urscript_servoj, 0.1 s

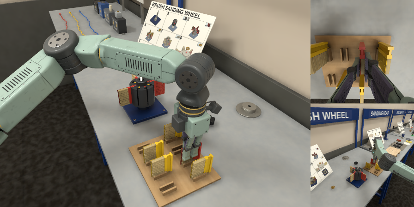R joints -33 111 90 89 69 90 -57, 756 -130 913, 0 0 -100, 0 -100 0, 8. Torso joints 597. Base. Camera 500 -479 1396, 33 73 -60, 90 -43 -2
servoj([-0.5680, 1.9339, 1.5681, 1.5508, 1.2113, 1.5781, -0.9862])
rq_move(238)
set_torso([0.597])
set_base([0.000, 0.000, 0.0000])

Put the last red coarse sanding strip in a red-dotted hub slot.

servoj([-0.5640, 1.9635, 1.5422, 1.5211, 1.1835, 1.6132, -0.9727])
rq_move(255)
